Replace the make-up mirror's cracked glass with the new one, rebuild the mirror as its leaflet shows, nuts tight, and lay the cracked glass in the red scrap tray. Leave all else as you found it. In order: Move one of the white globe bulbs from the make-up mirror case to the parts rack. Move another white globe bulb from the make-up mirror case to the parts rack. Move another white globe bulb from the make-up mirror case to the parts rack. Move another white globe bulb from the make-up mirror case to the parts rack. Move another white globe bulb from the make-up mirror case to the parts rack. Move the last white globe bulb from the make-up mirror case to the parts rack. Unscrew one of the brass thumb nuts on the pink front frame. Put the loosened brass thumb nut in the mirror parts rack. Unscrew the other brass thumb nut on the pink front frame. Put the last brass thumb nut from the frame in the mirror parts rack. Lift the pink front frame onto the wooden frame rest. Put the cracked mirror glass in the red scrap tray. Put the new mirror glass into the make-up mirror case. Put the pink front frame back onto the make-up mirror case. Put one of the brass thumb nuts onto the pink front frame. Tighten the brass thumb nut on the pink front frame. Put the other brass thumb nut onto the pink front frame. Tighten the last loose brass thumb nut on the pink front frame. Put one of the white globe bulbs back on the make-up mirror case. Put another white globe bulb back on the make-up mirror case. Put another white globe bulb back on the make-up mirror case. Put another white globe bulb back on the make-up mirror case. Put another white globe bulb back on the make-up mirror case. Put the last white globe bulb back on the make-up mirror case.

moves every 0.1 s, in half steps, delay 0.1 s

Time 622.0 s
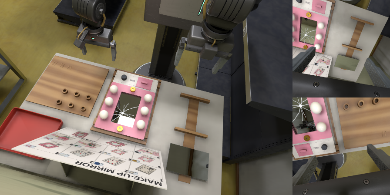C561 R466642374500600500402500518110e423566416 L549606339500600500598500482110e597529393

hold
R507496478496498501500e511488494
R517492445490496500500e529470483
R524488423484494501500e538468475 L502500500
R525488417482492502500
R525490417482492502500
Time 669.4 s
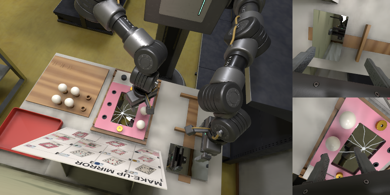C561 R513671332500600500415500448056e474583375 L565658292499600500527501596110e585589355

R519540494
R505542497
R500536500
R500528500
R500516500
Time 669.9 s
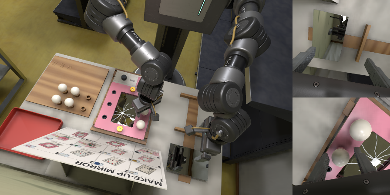C561 R515681331500600500415500448056e477590373 L565658292500600500527500596110e585589355

hold
hold
hold
R500500500500500500494
hold
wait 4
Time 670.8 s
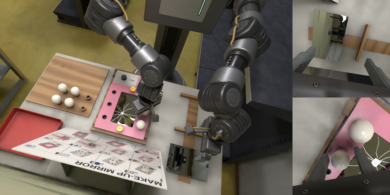C561 R515682330500600500415500448050e477590373 L565658292499600500527500596110e585589355

R500500500500500500494
hold
R500500502500500500494
hold
R498498500498502500494
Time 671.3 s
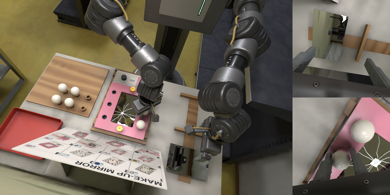C561 R516682331500600500415500448038e477590373 L565658292499600500527501596110e585589355

hold
R496498499500500500494
hold
R496498499500500500494
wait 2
R498496498
R498492500
R496488501
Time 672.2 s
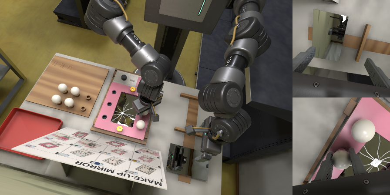C561 R516682331500600500415500448035e476590373 L565658292499600500527500596110e585589355

R496484501
hold
hold
hold
hold
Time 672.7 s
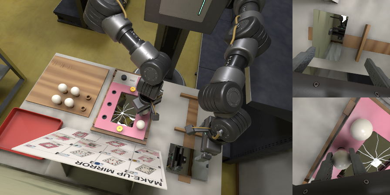C561 R516680331501600500415500448035e476589373 L565658292499600500527501596110e585589355

R498480502
R497460503
R485448507
R468450511e471458517
R444466516
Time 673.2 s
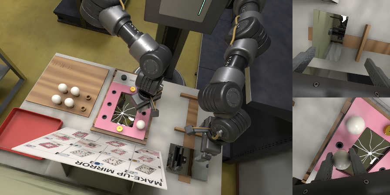C561 R512670332500600500415500448035e472582375 L565658292499600500527501596110e585589355

R425484522
R415496525
R413500525
R413502525
R415500523e436494536
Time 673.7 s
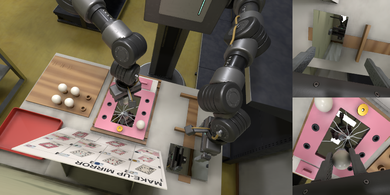C561 R490668338500600500415500448035e452580383 L565658292500600500527500596110e585589355

R417500522
R417498524
R415498525
R413500525
R417500524e452496541
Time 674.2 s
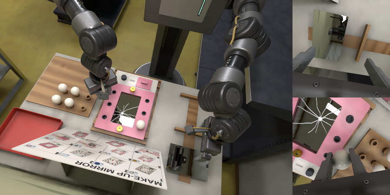C561 R467668345501600500415500448035e436580394 L565658292499600500527500596110e585589355

R423502523
R432512519500500502500
R446524516
R469534509
R490538502
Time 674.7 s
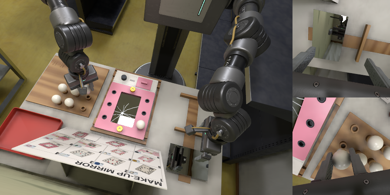C561 R451673349500600500415500448035e427583401 L565658292500600500527501596110e585589355

R500534500
R502526500
R500516502
hold
R500500500
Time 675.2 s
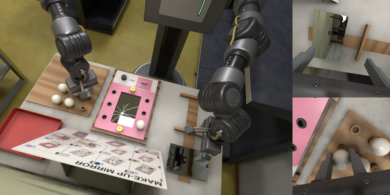C561 R451679350500600500415500448035e427587400 L565658292500600500527500596110e585589355

hold
hold
hold
R500502502
R498504502
R498506502
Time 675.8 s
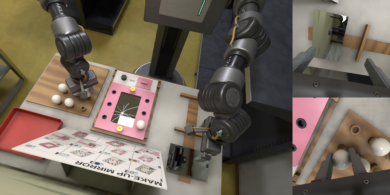C561 R451680350500600500415500448035e427587400 L565658292500600500527500596110e585589355

R500508500
R500510500
R500510500
R502510500
R502510500
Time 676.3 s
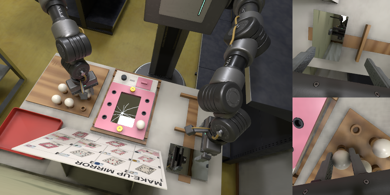C561 R450682350500600500415500448035e427589400 L565658292500600500527500596110e585589355

hold
R500502502
hold
hold
R500500500500500500521
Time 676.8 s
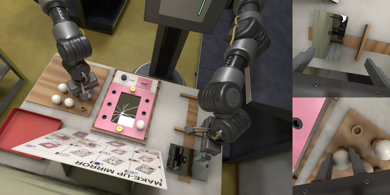C561 R451683350500600500415500448035e427589400 L565658292500600500527501596110e585589355

hold
hold
hold
hold
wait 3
R500476500e501480504
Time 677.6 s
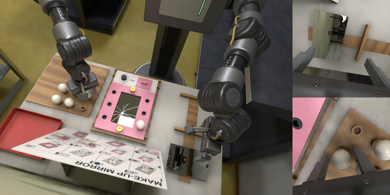C561 R451683350500600500415500448056e427589400 L565658292500600500527500596110e585589355

R500454500
R507438494
R519436486
R545450472
R570472462500500500500
